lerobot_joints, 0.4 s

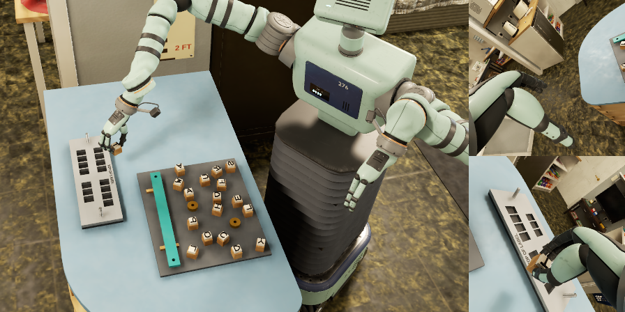R joints 113 84 -122 96 -118 40 -130, 596 -397 90, 0 0 -100, 98 -17 -1, 21, tips 13 23 104, 18 56 105, 3 56 105. L joints 89 89 -37 115 125 -113 87, 484 283 336, 0 0 -100, -100 0 0, 81, tips 13 10 103, 18 -89 104, 3 -90 105. Torso joints 181. Base. Camera 1359 541 1308, -57 -39 -72, -63 77 8
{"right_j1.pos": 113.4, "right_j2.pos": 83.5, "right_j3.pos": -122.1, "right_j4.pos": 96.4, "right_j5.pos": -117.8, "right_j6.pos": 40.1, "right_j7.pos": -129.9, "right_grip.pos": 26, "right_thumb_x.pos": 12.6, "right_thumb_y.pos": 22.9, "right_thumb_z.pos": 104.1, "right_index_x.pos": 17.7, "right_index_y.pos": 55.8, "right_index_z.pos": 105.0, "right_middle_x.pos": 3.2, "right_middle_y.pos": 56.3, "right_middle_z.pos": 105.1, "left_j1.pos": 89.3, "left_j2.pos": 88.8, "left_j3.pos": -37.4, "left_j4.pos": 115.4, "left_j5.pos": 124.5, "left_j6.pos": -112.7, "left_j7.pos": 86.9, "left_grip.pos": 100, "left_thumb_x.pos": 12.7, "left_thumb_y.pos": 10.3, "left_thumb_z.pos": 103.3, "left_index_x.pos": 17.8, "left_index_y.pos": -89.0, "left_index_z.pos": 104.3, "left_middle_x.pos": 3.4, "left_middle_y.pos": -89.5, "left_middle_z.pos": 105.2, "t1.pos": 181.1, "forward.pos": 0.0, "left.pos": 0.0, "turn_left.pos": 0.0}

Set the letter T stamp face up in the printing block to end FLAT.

{"right_j1.pos": 109.3, "right_j2.pos": 78.1, "right_j3.pos": -121.0, "right_j4.pos": 80.5, "right_j5.pos": -113.6, "right_j6.pos": 44.5, "right_j7.pos": -126.5, "right_grip.pos": 8, "right_thumb_x.pos": 14.9, "right_thumb_y.pos": 40.9, "right_thumb_z.pos": 98.4, "right_index_x.pos": 17.1, "right_index_y.pos": 43.9, "right_index_z.pos": 101.4, "right_middle_x.pos": 3.5, "right_middle_y.pos": 49.8, "right_middle_z.pos": 103.0, "left_j1.pos": 89.3, "left_j2.pos": 88.8, "left_j3.pos": -37.4, "left_j4.pos": 115.4, "left_j5.pos": 124.6, "left_j6.pos": -112.7, "left_j7.pos": 86.9, "left_grip.pos": 100, "left_thumb_x.pos": 12.7, "left_thumb_y.pos": 10.3, "left_thumb_z.pos": 103.3, "left_index_x.pos": 17.8, "left_index_y.pos": -89.0, "left_index_z.pos": 104.3, "left_middle_x.pos": 3.4, "left_middle_y.pos": -89.5, "left_middle_z.pos": 105.2, "t1.pos": 181.1, "forward.pos": 0.0, "left.pos": 0.0, "turn_left.pos": 0.0}
